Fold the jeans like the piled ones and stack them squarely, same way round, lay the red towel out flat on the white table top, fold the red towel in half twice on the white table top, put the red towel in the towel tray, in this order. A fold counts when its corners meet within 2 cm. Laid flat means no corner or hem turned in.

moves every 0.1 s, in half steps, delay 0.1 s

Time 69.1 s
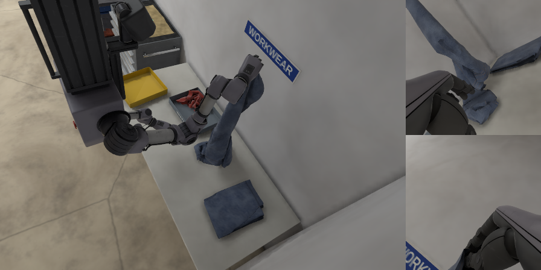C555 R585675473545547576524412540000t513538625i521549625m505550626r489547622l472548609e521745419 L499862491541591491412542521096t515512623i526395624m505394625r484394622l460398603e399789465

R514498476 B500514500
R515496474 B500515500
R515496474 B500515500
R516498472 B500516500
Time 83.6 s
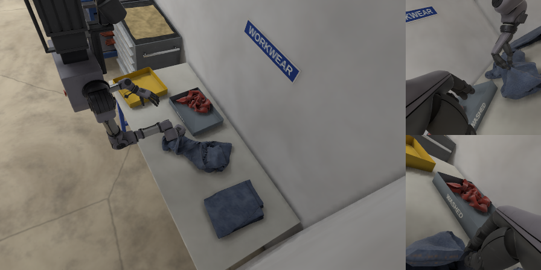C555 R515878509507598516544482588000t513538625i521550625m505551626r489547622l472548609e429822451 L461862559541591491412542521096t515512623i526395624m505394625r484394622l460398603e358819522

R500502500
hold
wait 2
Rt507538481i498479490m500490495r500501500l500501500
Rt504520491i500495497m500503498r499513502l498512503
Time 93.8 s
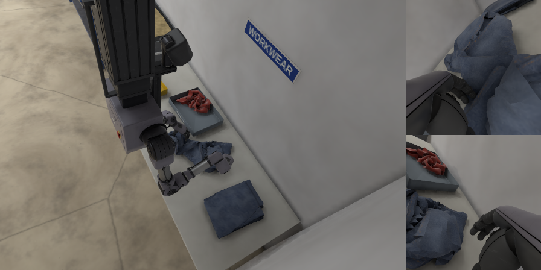C555 R589855442504600508544491589073t515503624i524591626m505591626r485591622l464586610e505822385 L522900517506600499403506524080t515502625i525407625m505406625r485406622l462407608e436823482

Lt500495500i499506500m500505500r500505500l501503501
Li499506500m500505500r500505500l501504500
Lt500495500i499505500m500505500r500505500l501504500
Lt500495500i499505500m500505500r500505500l500502499
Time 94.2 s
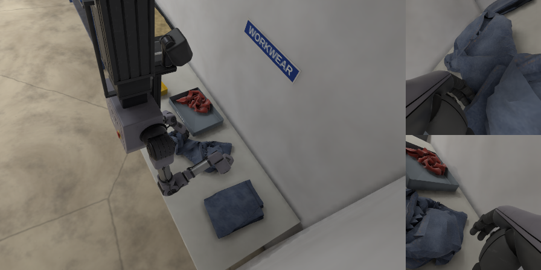C555 R589855442504600508544491589073t515503624i524591626m505591626r485591622l464586610e505822385 L522900517506600499403506524070t515498624i524414625m505412625r486412622l464415610e436823482

Lt500495500i500505500m500505500r500505500
Lt500494500i500505500m500505500r500505500
Lt500494500i500505500m500505500r500505500l500502499
Lt500494500i500505500m500505500r500505500l501505500
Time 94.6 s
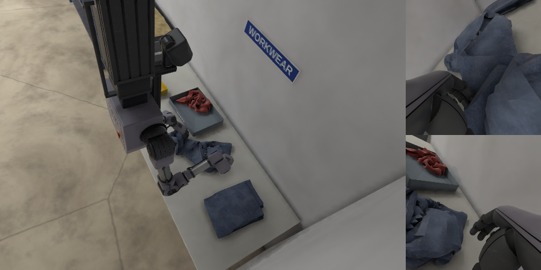C555 R589855442504600508544491589073t515503624i524591626m505591626r485591622l464586610e505822385 L522900517506600499403506524061t515495624i523420625m505417625r486418622l464417609e436823482

Lt500494500i500505500m500505500r500505500l501506500
Lt500494500i500505500m500505500r500505500l501506500
Lt500494500i500505500m500505500r500505500l501505500
Lt500494500i500505500m500505500r500505500l501505500
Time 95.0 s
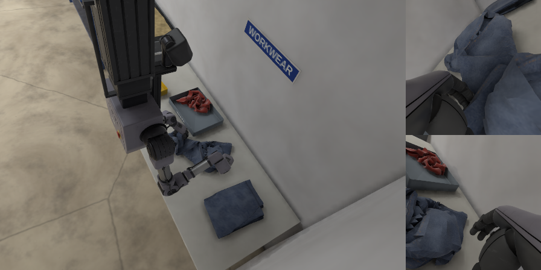C555 R589855442504600508544491589073t515503624i524591626m505591626r485591622l464586610e505822385 L522900517506600499403507524050t515490624i523426625m505423625r487425622l466424609e436823482

Lt500494500i500505500m500505500r500505500l501505500
Lt500494500i500505500m500506500r500505500l501505500
Lt500494500i499505500m500506500r500505500l501505500
Lt500494500i499506500m500506500r500505500l501505500
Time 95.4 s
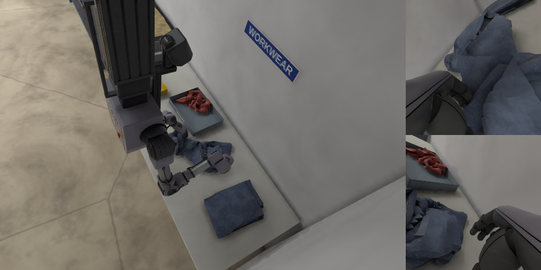C555 R589855442504600508544491589073t515503624i524591626m505591626r485591622l464586610e505822385 L522900517507600499403507524040t515485624i522432626m505428626r487431622l467430609e436823482

Lt501494500i499506500m500506500r500505500l501505500
Lt501494500i499506500m500506500r500505500l501505500
Lt500493500i499507500m500507500r500505500l501505500
Lt500493500i499507499m500507499r500505500l501505500
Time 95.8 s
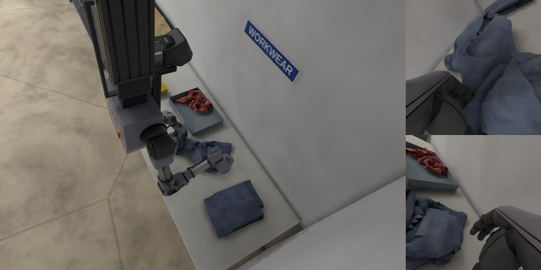C555 R589855442504600508544491589073t515503624i524591626m505591626r485591622l464586610e505822385 L522900517507600499403507524030t515481625i522438626m505435626r488437622l468436609e436823482

Lt500492500i499508499m500507499r500505500l501505500
Lt500492499i499507499m500507499r500505500l501505500
Lt500491499i499506499m500506499r501506500l501505500
Lt501491499i499506499m500507499r501506500l501505500
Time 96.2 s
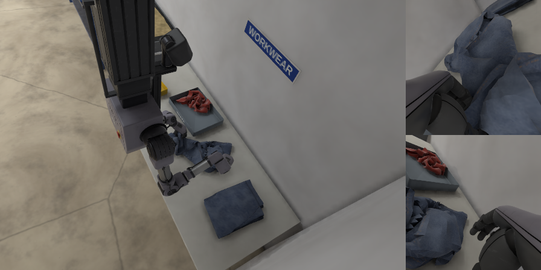C555 R589855442504600508544491589073t515503624i524591626m505591626r485591622l464586610e505822385 L522900517507600499403507524018t514477625i521445626m505442626r488443622l470443609e436823482

Lt501496499i499506499m500507499r501506499l501505500
Lm500506499r501507499l501505500
Lm500507499r501506499l501505500
Lt500494499i500502499m500502499
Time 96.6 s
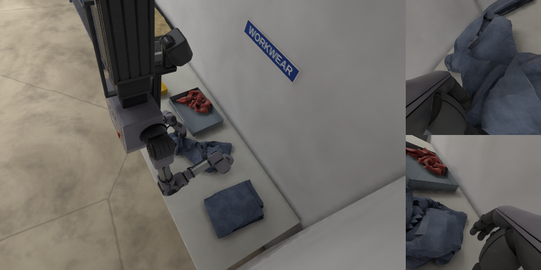C555 R589855442504600508544491589073t515503624i524591626m505591626r485591622l464586610e505822385 L522899517507600499403507525012t515476625i521450626m505447626r489448622l471449609e436823482

Lt501481496i499508497m500504497
Lt503467490i499515494m500508496
Lt505459483i498520490m500511494
Lt505461483i498520490r501507497
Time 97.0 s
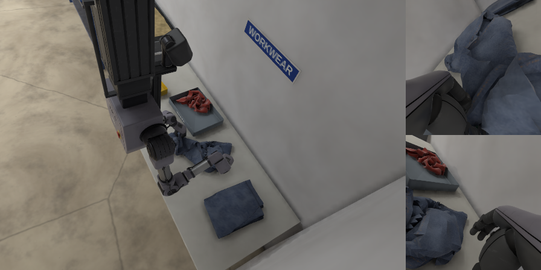C555 R589855442504600508544491589073t515503624i524591626m505591626r485591622l464586610e505822385 L522899517507600499403507525006t514472625i521451625m505450625r489450623l472452609e436823482

Lt505461483i498521490m500511495
hold
Lt505461482m500512494
Lt505460482m500512494
hold
hold
Lt505459482m500512494
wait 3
Lt505459481m500513493
hold
hold
L493478508500498500500
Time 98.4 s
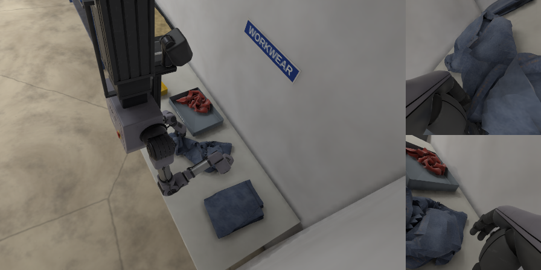C555 R589855442504600508544491589073t515503624i524591626m505591626r485591622l464586610e505822385 L522899517507600499403507525003t514470625i520452625m505451626r489452622l472452609e436823482

L488452516500496500500
L486440524500494500500
L486436524500494500500r500506497
L487436523500494500500
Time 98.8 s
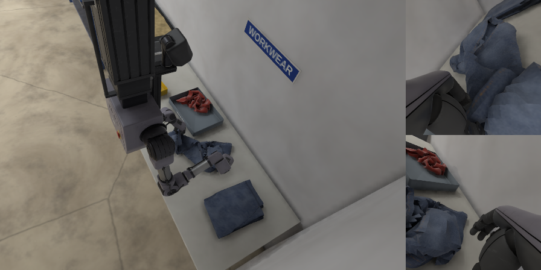C555 R589855442504600508544491589073t515503624i524591626m505591626r485591622l464586610e505822385 L520891520507600499403507522003t514469625i521452625m505451626r489452622l472452609e433822482

L485436522500494500500
L487436523500494500500
L488438525
L485446535499496502500
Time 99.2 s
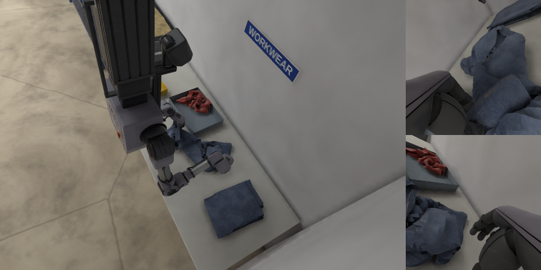C555 R589855442504600508544491589073t515503624i524591626m505591626r485591622l464586610e505822385 L517878524507600500402507518003t514469625i521451625m505451626r489453622l472452609e427822483

L481454547499494502500
L479458553500494500500
L481458554500494500500
L481460554500494500500
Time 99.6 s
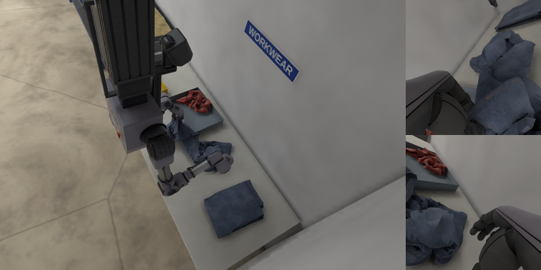C555 R589855442504600508544491589073t515503624i524591626m505591626r485591622l464586610e505822385 L514868533506600500401506514003t514469625i521451625m505451626r489453622l472452609e421821493

L481458554500494500500
L481458554500496500500
L481458554500496500500
L482458552500494500500
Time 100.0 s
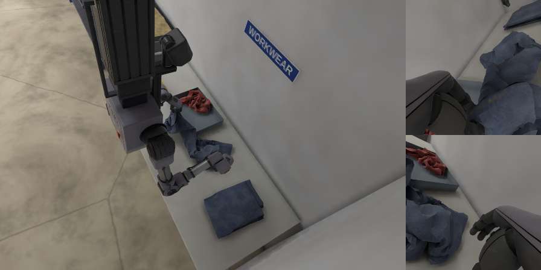C555 R589855442504600508544491589073t515503624i524591626m505591626r485591622l464586610e505822385 L510859544506600500401506511003t514469625i521452625m505451626r489453622l472452609e413817509

L480460551500494500500
L479464554500496500500
L475470557501496503500
L475474561
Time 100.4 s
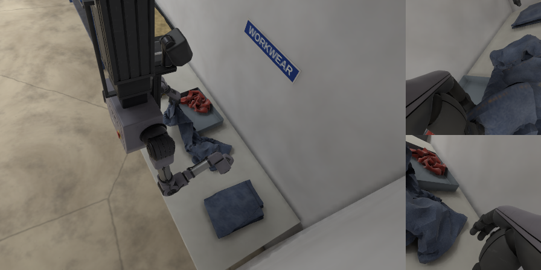C555 R589855442504600508544491589073t515503624i524591626m505591626r485591622l464586610e505822385 L506851555506600500400506507003t514469625i521452625m505451626r489453622l472452609e405808526

L476478560500498504500
L473478560500498504500
L472478558500498504500
L471478559502496505500
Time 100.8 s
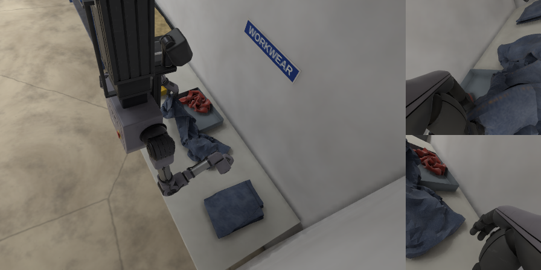C555 R589855442504600508544491589073t515503624i524591626m505591626r485591622l464586610e505822385 L501846567504600500400504506003t514469625i520452625m505451627r489453622l472452609e399793542

L472478562
L473480560501498503500
L475480557500498504500
L484488537
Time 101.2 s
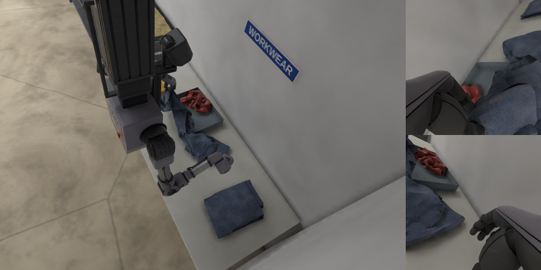C555 R589855442504600508544491589073t515503624i524591626m505591626r485591622l464586610e505822385 L495842580501600500400501504003t514469625i520452625m505451626r489453622l472452609e396776554

L494494515
hold
hold
hold
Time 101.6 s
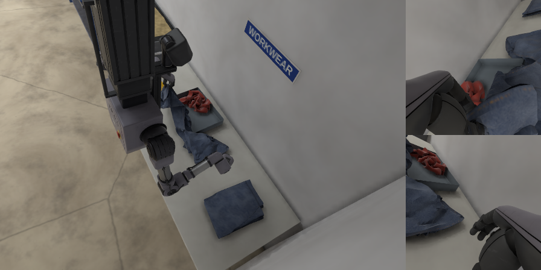C555 R589855442504600508544491589073t515503624i524591626m505591626r485591622l464586610e505822385 L493841584500600500400500503003t514469625i520452625m505451626r489453622l472452609e396769557

hold
hold
L501498503
hold
